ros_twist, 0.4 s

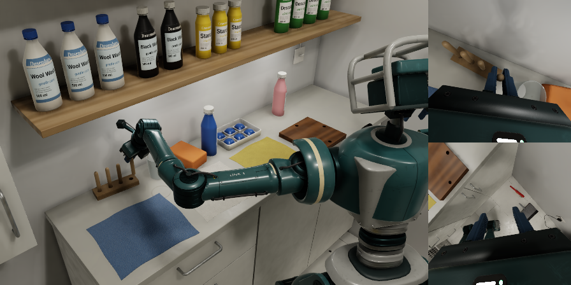R 340 -338 215, 35 0 -94, -1 -100 -1, 55. L 432 702 116, 45 36 -82, 64 -77 2, 13. Base. Camera -704 632 916, 81 -17 -56, -20 -98 0

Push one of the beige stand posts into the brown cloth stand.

right_twist: {linear: {x: 0.000, y: 0.000, z: 0.000}, angular: {x: 0.00, y: 0.00, z: 0.00}}
right_gripper: {position: 0.055}
left_twist: {linear: {x: -0.065, y: -0.221, z: 0.019}, angular: {x: 0.01, y: -0.01, z: -0.29}}
left_gripper: {position: 0.001}
cmd_vel: {linear: {x: 0.000, y: 0.000}, angular: {z: 0.000}}
